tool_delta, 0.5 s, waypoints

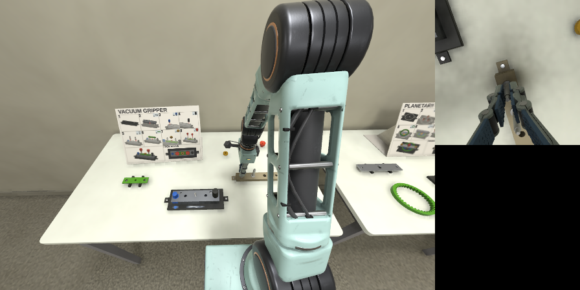R 120 611 423, 0 100 1, -2 -1 100, 10. Base. Camera 674, 0 71 70, 100 0 0

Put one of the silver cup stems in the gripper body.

R507498448501500500490
